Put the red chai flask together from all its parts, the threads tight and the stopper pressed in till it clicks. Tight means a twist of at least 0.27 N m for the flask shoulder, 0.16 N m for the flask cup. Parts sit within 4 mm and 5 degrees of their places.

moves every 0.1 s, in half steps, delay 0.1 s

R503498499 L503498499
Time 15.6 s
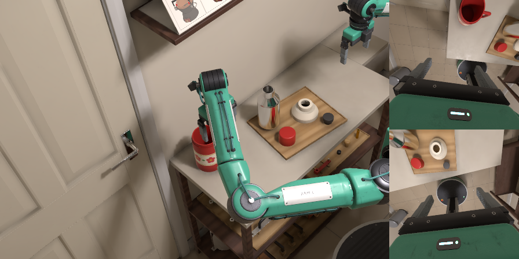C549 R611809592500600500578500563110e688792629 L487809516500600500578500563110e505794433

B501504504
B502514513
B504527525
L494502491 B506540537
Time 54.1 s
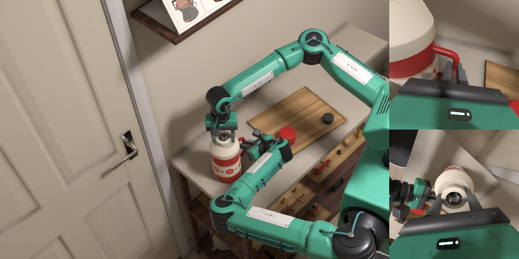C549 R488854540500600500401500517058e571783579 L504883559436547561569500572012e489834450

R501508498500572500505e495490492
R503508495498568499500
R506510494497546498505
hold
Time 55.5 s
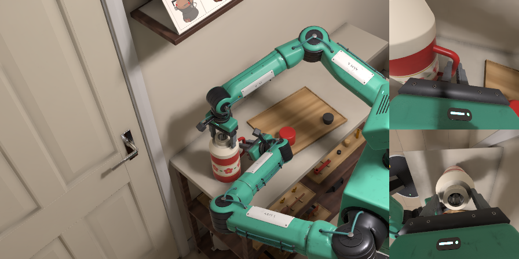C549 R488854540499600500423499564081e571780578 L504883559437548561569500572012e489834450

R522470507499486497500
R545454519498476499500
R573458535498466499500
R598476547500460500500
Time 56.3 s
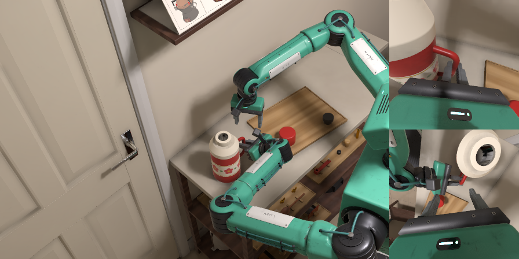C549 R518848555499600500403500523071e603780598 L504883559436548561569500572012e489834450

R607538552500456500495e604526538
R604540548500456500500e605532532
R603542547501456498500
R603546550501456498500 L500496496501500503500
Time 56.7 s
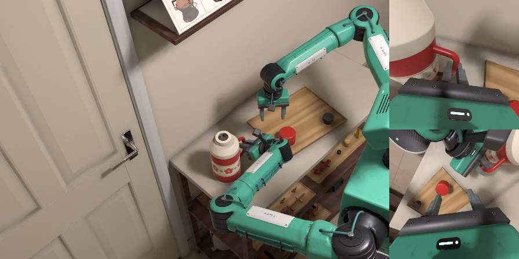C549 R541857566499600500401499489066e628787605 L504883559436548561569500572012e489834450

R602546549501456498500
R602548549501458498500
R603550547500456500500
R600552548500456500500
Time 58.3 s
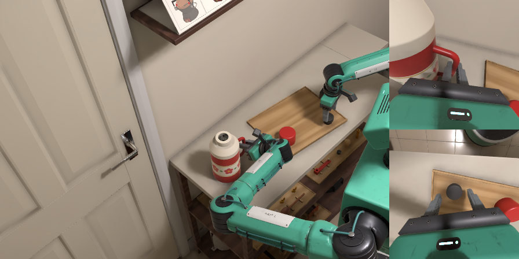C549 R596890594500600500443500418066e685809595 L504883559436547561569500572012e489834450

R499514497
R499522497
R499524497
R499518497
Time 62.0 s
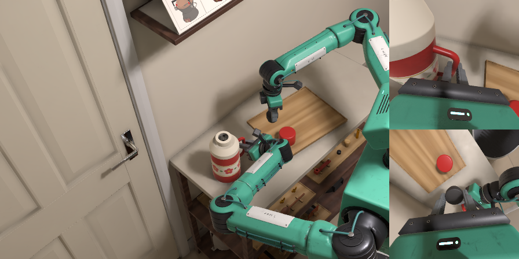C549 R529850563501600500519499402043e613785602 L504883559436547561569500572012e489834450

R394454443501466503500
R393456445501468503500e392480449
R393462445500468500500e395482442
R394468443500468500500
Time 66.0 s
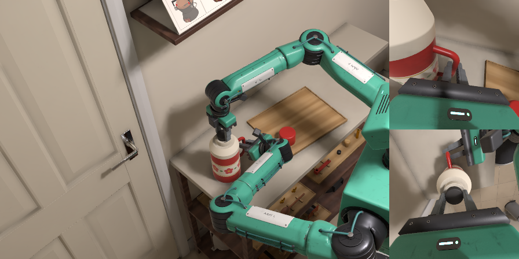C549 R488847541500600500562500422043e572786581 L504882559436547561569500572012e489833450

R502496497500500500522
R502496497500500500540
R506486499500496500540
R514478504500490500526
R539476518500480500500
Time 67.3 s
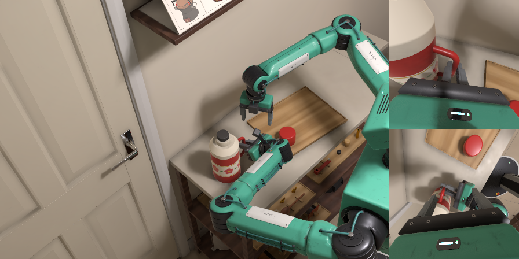C549 R525853561499600500597501474090e611792603 L504883559436547561569500572012e489834450

R588570545500452500500e589534524
R581574540501454498500
R573580535501454498500
R556580527501458498500
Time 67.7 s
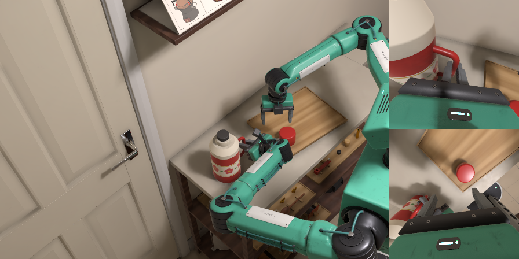C549 R543870570499600500600501510090e630800607 L504883559436547561569500572012e489834450

R541574517500466500500
R522554507500476500500
R509532501500486500500
R503514499
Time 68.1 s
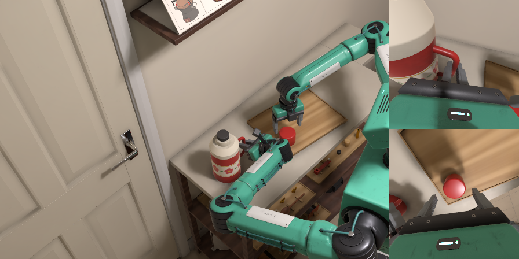C549 R550884574500600500595501533090e634806608 L504883559436547561569500572012e489834450

hold
hold
hold
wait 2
R498498496
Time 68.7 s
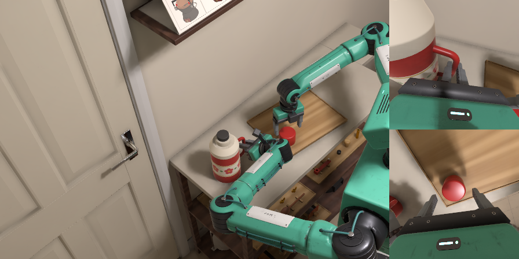C549 R551885574500600500594501533090e635806608 L504883559436547561569500572012e489834450

hold
hold
hold
R502510497
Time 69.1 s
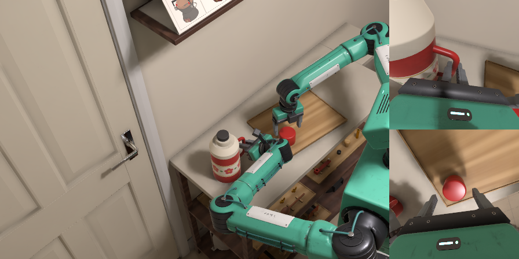C549 R550886574500600500594500533090e634806608 L504883559436547561569500572012e489834450

R502528497
R502542497e484512499
R502550497
R502544497
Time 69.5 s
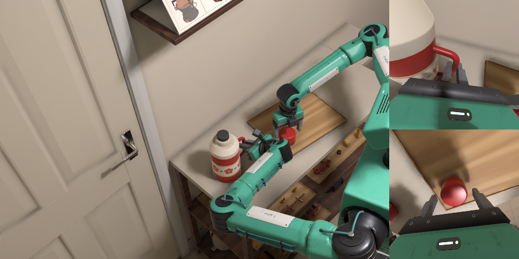C549 R551894574500600499594500534090e632809608 L504883559436547561569500572012e489834450

R501534498
R501516498
hold
hold
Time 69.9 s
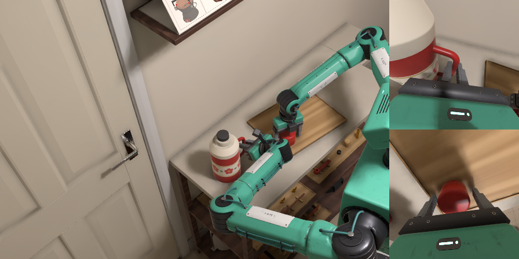C549 R551899574500600500594500533090e631811607 L504883559436547561569500572012e489834450

R501498498500498500469
hold
hold
R500498496
hold
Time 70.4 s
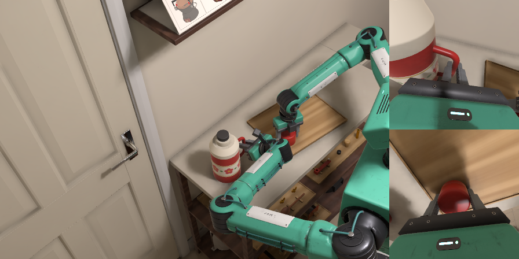C549 R551899574500600499594500534067e631811607 L504883559436547561569500572012e489834450

hold
hold
R501484498500496500500
R499466497502490501500
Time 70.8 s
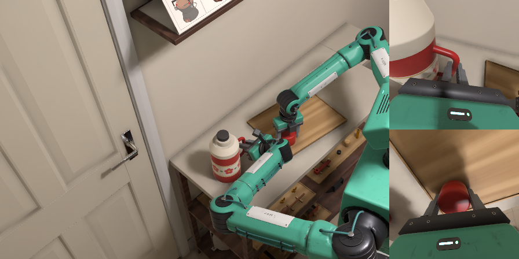C549 R551898574500600499594500535067e632810607 L504883559436547561569500572012e489834450

R496438495503480499500
R490414493503470499500
R482394488503464502500e494454498
R470382483503458502500
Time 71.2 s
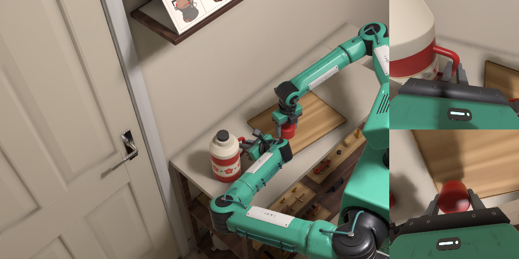C549 R548881573498600501584501554067e632803607 L504883559436547561569500572012e489834450

R459380476503456502500
R446388470503456502500
R436396463503456502500
R427404458503456502500e424456482
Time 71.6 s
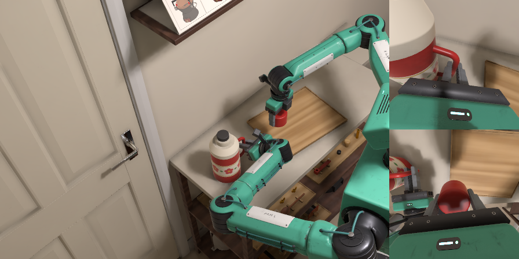C549 R537857567496600503561500579067e623794606 L504883559436547561569500572012e489834450

R419416452502456504500e416454475
R409426449501458506500
R403438444501458506500
R399450439502456504500
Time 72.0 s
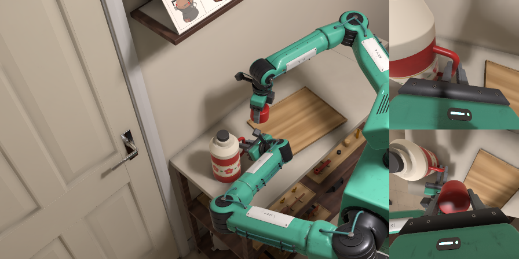C549 R517840557492600502532500595067e604785599 L504883559436547561569500572012e489834450

R394466436501456506500
R395484437501458506500
R408508443501462506500e414506449
R425526454500466504500
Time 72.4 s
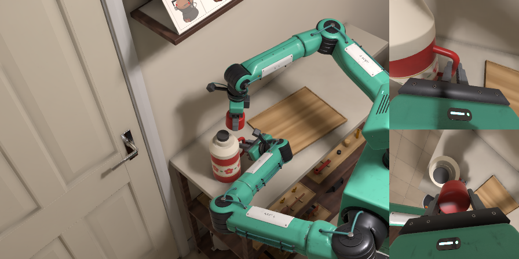C549 R495837544490599500501500600067e583784588 L504883559436547561569500572012e489834450

R455532471500476504500
R483530486500486504500
R498516496501494503500
R503506499
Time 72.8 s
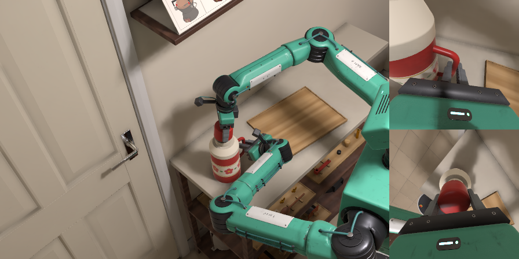C549 R488843540488599498488501599067e577788585 L504883559436547561569500572012e489833450

hold
R501498498
R501498498
R503504499
R506510502
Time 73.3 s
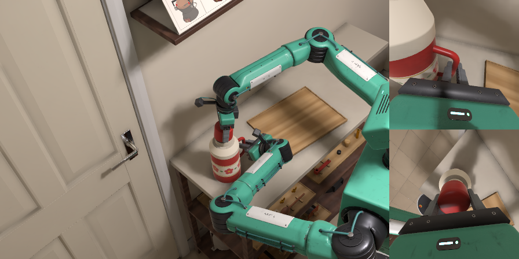C549 R488843540488599498488500599067e577788585 L504883559436547561569500572012e489834450

R504510500
R501508498
R495504497
R492502495
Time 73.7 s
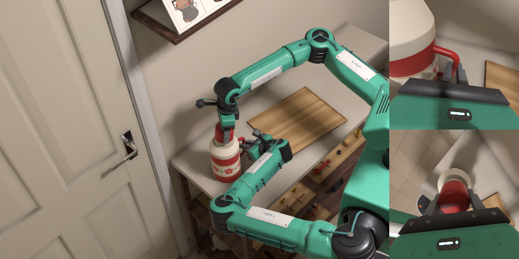C549 R489846541488599498488500599067e577789586 L504883559436547561569500572012e489834450

R493502496501500498500
R499506497500500496500
R501508498500500493500
R504506498502500489500
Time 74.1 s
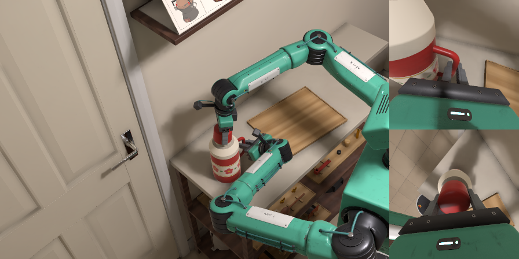C549 R488847540491600498488501599067e575790584 L504883559436547561569500572012e489834450

R504500498503500488500
R503498495503500488500
R502498497501500491500
hold
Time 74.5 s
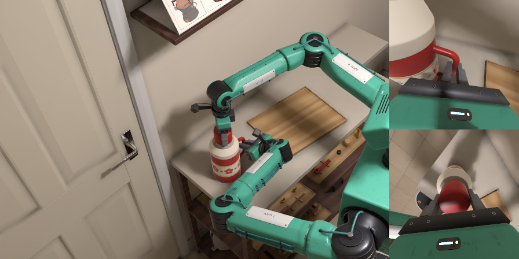C549 R488848540499600500488500599067e572790581 L504883559436547561569500572012e489834450

hold
hold
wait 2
R504498498
hold
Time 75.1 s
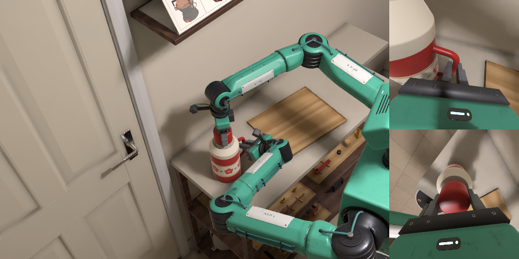C549 R488848540500600499488501599067e572790581 L504883559436547561569500572012e489834450

hold
hold
R503504499500500500506
R503510499
R504512498
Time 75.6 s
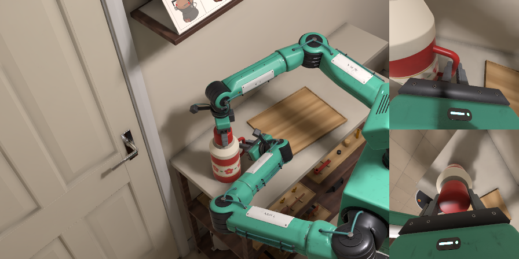C549 R488849541500600499488501599067e572791582 L504883559436547561569500572012e489834450

R502510497501508498500
R502508497500548500500
R501508498500590500500
R501508498500608500500e498494496
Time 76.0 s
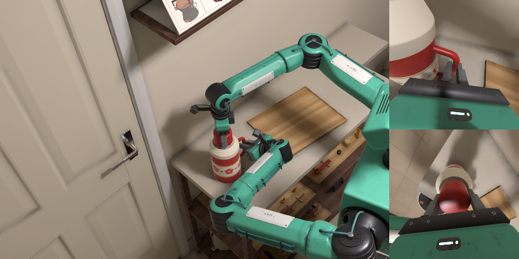C549 R488850540500600500512500599067e572790581 L504883559436547561569500572012e489834450

R502508497500612500500e494492494
R502508497500614500500e496492495
R503508499500614500500e496492495
R503508499500614500500e496494495
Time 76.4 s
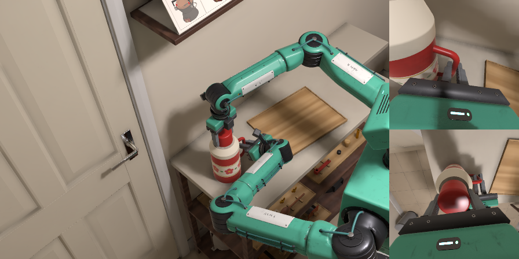C549 R488850540500600500582500557067e572787581 L504883559436547561569500572012e489834450

R503508499501614498500e494496494
R503508499501614498500e497490493
R504508500500614500500
R504508500501614498500
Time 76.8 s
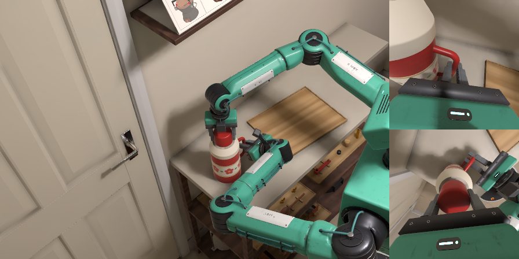C549 R487850540500600500597500475067e572784580 L504883559436547561569500572012e489834450

R504508500499612497500
R504508500499614497500
R506508499500614500500e495488492
R506508499501612498500e498480489
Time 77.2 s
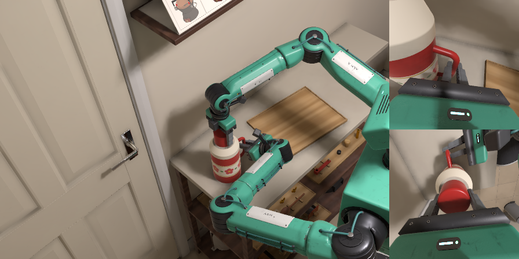C549 R487850541500600500545500411067e572781578 L504883559436547561569500572012e489834450

R506508499499614497500
R504508500499614497500
R506508499498614499500
R506508499500614500500
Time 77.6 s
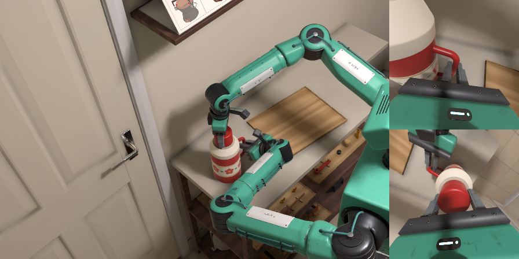C549 R487851541500600500462500407067e572776577 L504883559436547561569500572012e489834450

R506508499501612498500e494484487
R506508499499614497500e494480484
R506508499499614497500e494480484
R507508497501614498500
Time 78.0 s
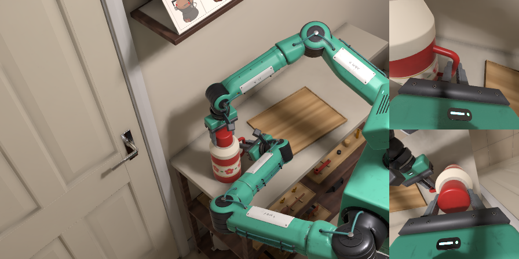C549 R488851541500600499406500467067e572770574 L504883559436547561569500572012e489834450

R507508497501612498500
R504508498501614498500
R504508498499606497500
R504502498501566498500
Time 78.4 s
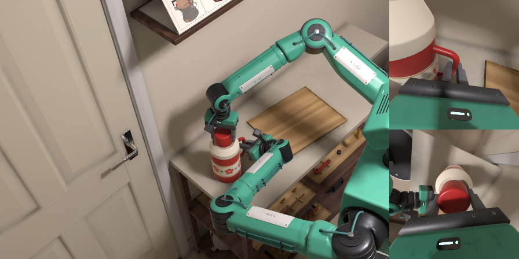C549 R488851541500600500413500549067e571765570 L504883559436547561569500572012e489834450

R504498498500524500520
R504496498
hold
hold
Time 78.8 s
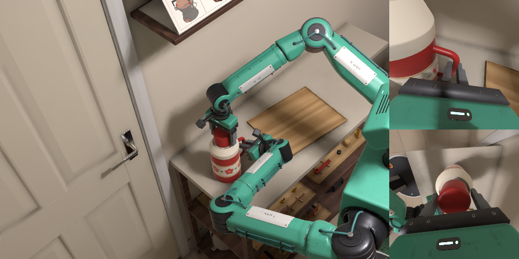C549 R488851541500600499424500565087e572764570 L503883559436547561569500572012e489833450

R502496497500492500500
R501494498500452500500
R501494498500408500500
R501496498500388500500e496530514
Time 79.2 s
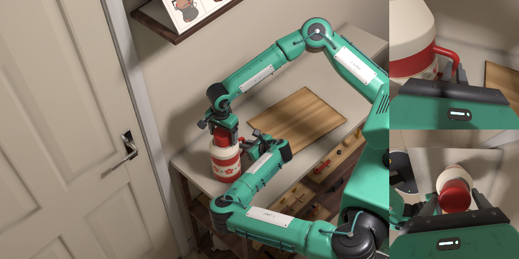C549 R488850541500600499410500544087e572767572 L504883559436547561569500572012e489833450

R499498497502386501500
R502500497502384501500
R502498497500384500500
R501498498500384500500
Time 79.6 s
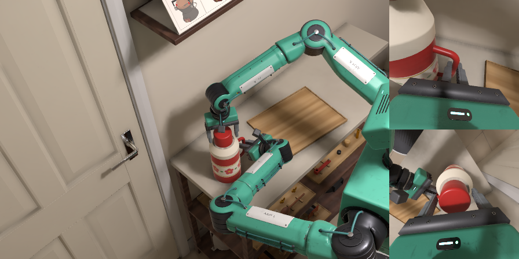C549 R488850541500600500409500459087e572773575 L504883559436547561569500572012e489834450

R501498498499384502500e496526509
R502498497499386502500
R502498497500386500500
R502498497500386500500
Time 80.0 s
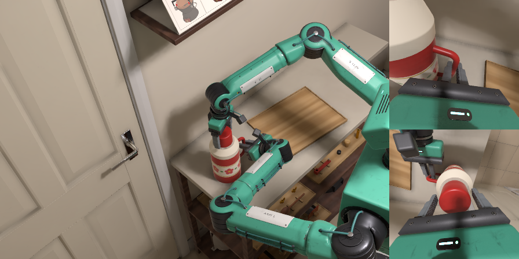C549 R488850541500600499473499404087e572778577 L504883559436547561569500572012e489834450

R501498498501384503500
R504498498499384502500e497520505
R502498497500384500500
R501498498502386501500
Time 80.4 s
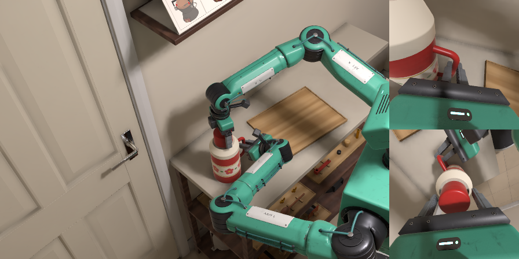C549 R488850541500600499557499418087e572782579 L504883559436547561569500572012e489834450

R501500498500386500500
R501498498500386500500
R501498498500384500500e496514500
R502498497500384500500
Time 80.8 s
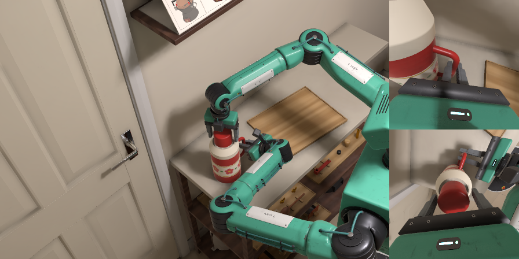C549 R488850541500600500600500490087e572786580 L504883559436547561569500572012e489834450

R502496497500392500496
R502498497500434500500
R501498498500476500496
hold
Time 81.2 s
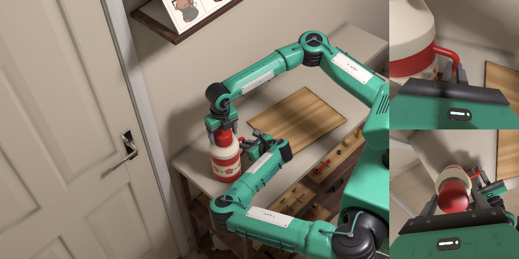C549 R488850541500600500586500550079e572788581 L504883559436547561569500572012e489834450

R502498497500500500496
hold
R502498497500502500496
hold
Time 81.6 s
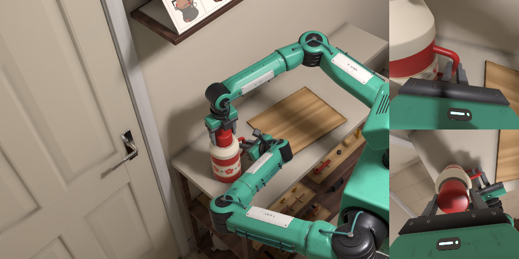C549 R488850540500600500586500551071e572788581 L504883559436547561569500572012e489834450

R501498498502500501496
hold
R503498499500500500496
hold
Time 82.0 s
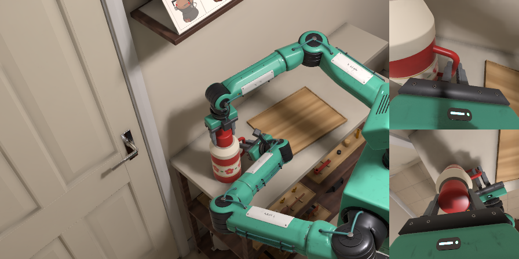C549 R488850540500600500586500551068e572788581 L504883559436547561569500572012e489834450

hold
hold
R502498497500546500500
R502498497500590500500
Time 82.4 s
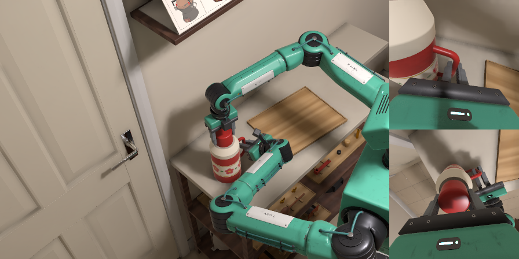C549 R488850540500600500592500539068e572787581 L504883559436547561569500572012e489834450

R501500498500606500500e497486493
R503500499500608500500
R503500499500610500500
R504500498500606500500
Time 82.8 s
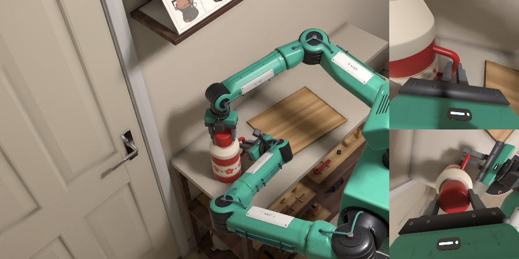C549 R487850541500600500591500459068e572784580 L504883559436547561569500572012e489834450

R504500498500608500500
R503502499500608500500e497482491
R503502499499608497500
R504502498501606498500
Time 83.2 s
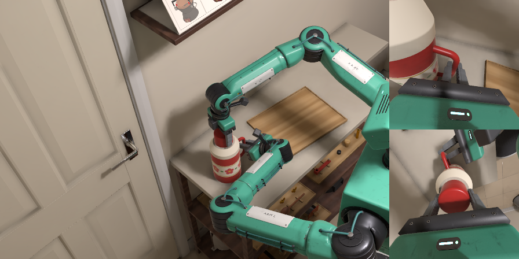C549 R488850541500600500533500405068e572780578 L504883559436547561569500572012e489834450

R504502498500606500500
R504502498500608500500
R504504498500610500500
R504504498500606500500e494482487
